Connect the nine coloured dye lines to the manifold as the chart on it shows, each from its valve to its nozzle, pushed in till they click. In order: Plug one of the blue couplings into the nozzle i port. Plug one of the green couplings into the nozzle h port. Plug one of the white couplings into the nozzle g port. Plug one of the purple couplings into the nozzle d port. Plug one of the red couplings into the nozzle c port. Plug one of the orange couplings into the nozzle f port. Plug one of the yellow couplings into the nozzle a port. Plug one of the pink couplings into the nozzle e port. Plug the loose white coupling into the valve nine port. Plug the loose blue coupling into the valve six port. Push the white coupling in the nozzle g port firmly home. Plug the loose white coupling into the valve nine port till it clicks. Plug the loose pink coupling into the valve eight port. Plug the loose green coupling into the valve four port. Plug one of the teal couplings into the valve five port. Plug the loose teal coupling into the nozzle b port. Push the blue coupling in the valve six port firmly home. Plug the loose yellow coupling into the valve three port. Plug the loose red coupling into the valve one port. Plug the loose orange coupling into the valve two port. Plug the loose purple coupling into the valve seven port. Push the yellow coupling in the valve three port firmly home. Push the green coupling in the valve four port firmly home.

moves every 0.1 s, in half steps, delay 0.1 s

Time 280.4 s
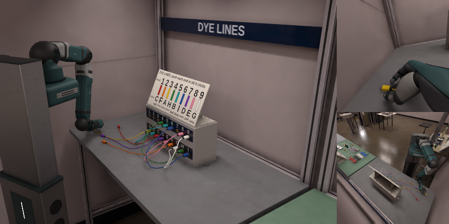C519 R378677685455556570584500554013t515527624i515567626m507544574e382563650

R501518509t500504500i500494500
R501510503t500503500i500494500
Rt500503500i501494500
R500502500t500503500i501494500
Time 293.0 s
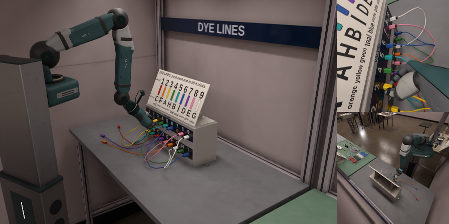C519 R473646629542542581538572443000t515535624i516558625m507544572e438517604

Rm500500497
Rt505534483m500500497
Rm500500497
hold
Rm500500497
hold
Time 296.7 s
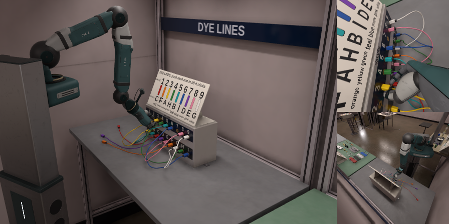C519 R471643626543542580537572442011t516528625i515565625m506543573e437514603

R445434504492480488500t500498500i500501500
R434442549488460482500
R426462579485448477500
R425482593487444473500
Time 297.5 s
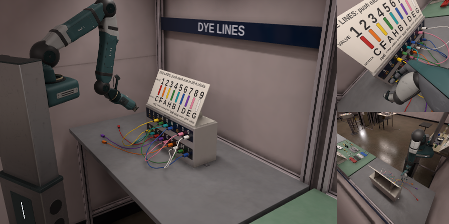C519 R442630646507548587583545468013t515527624i515566625m506543575e423507617

R434572582492450467500
R438582577493454467500
R440588571493456467500
R443590570493458467500
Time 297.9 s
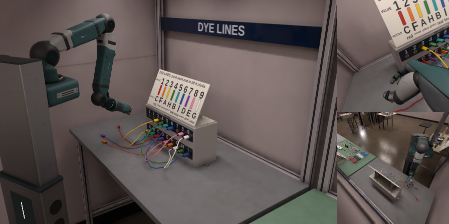C519 R428645663488555583598522500013t515527624i515566625m506543575e417526633

R448592568497466475500
R455592562498474482500
R468582550500482489500
R484566537500490496500
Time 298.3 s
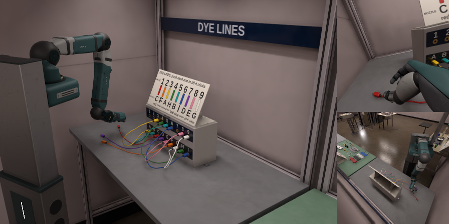C519 R417665677479561576597503525013t515527624i515566625m506543575e408548642

R495538519
R498514506
hold
hold
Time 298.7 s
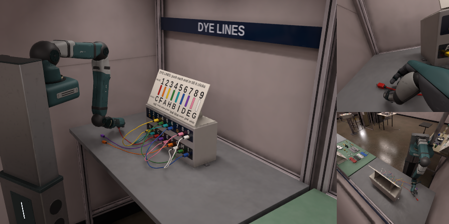C519 R414674682476561575596501529013t515527624i515566625m506543575e405557643

hold
R503504525500498500500
R505508547500496500500
R503516546
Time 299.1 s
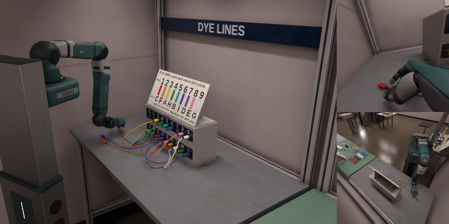C519 R415675686475561575595501530013t515527624i515566625m506543575e405557644

R504524534500498500500t500506500i500497501
R504522519
R502518507i500496500
R501510503t500505500i500493500
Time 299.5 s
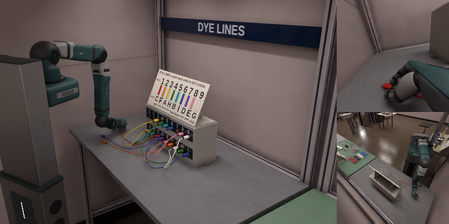C519 R415679692474561575595501532007t515531624i515564626m506543575e403561644

R500506500498500499500t499504500
Rt499505500i500494500
Rt500505499i501493498
Rt501516494i503483493m500500497
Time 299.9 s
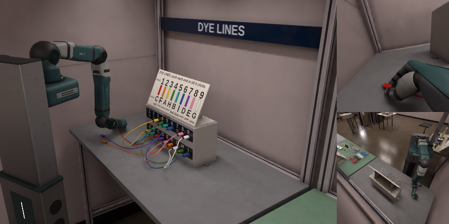C519 R416680693474561575595501532003t516534625i516560627m506543575e403562644

Rt502526488i505473487
Rt502529486i505471485m500500497
Rt502529487i505472486m500500497
R499502497m500500497
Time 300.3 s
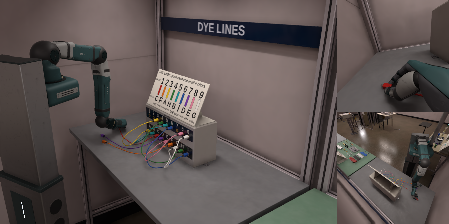C519 R415680693474561575595501532000t517536624i516558625m506543571e403562644

R499482497m500500497
R502460494499502502500
R514436480502508507500t501523491i504477490m500500497
R524422460503516514500t500516494i502484494m500500497
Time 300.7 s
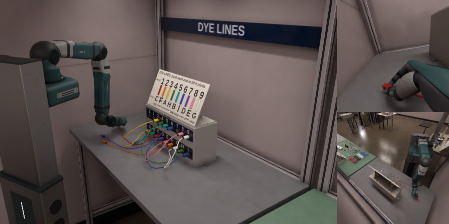C519 R416674691474561575595502531000t516535624i516558625m506544568e404557644

R534424445504528527500i503484494m500500497
R541432434506538539500t502519493i504480492m500500497
R544440431509544542500t502522491i504477490
R545446429511546543500t503524490i503475488m500501498
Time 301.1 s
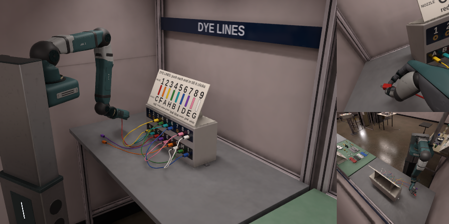C519 R424658679480553582597523508000t515536624i519558626m506544564e410540641

R544452427512548541500t504527488i501472486
R544458427513548539500t507528488i503471485
R546464426513550537500i504471486
R546470426513550537500
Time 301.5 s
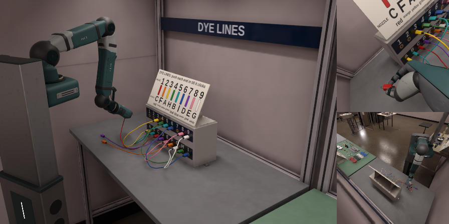C519 R434647664497541591583552479000t513536624i517558625m506545563e418527633

R546476426514552536500
R547482424515552534500
R555490425513552528500
R564498430510548523500
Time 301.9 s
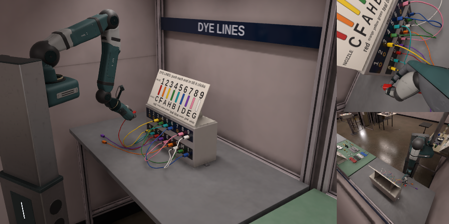C519 R445642647523533591554574459000t515536624i517558626m506545563e424519623

R556510462508530514500
R542522501502512505500
R527522519t506526488i504473487
R513514516500498500500t505522491i503478490
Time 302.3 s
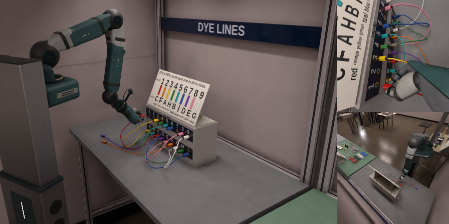C519 R456645642537532587539580454001t515536624i517558626m506545563e430518617

R506506507t506521492i503479491m500501499
Rt504513496i500485495
Ri497485494
Rt505513496
